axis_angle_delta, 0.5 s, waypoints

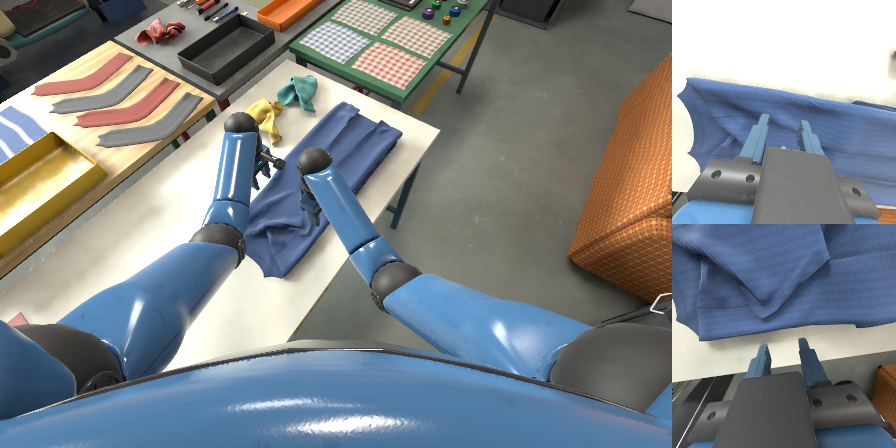R 533 41 907, -1 -1 -100, 82 -57 -1, 41. L 658 227 907, 6 3 -100, 82 -57 3, 42. Base. Head 0 62. Camera 104 -6 1665, 47 0 -88, 0 -100 0

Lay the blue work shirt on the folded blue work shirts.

right position: -0.5 0.3 0.3; rotation: -0.51 -0.85 0.14 0.5
left position: -0.5 0.3 0.3; rotation: -0.56 -0.83 0.05 0.4
base: -0.2 0.1 0.1
head: 0.0 -0.1
